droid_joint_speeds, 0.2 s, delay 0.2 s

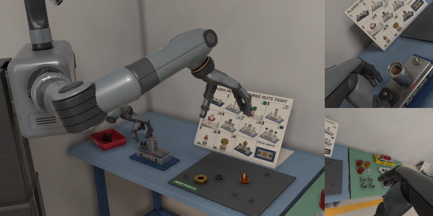R joints 49 92 -32 109 -99 71 -145, 543 -269 439, 0 0 -100, 100 0 0, 96, tips 17 -13 122, 29 106 123, 6 107 125, -18 107 121. L joints -36 36 -8 125 -2 -55 53, 363 384 88, 0 0 -100, -90 -43 0, 42, tips 17 -18 123, 26 -76 125, 6 -76 125, -13 -40 66. Torso joints 817. Camera 230 -1270 853, 13 93 -35, 98 -16 -7

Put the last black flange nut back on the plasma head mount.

[0.00, -0.01, 0.00, -0.01, -0.01, 0.00, 0.00, 0.00, 0.000, 0.000, 0.000, 0.000, 0.000, 0.000, 0.000, 0.000, 0.000, 0.000, 0.000, 0.000, 0.52, -0.15, -0.32, 0.03, -0.22, -0.58, 0.17, 0.56, 0.000, 0.000, 0.000, 0.000, 0.000, 0.000, 0.000, 0.000, 0.000, 0.000, 0.000, 0.000, 0.000]
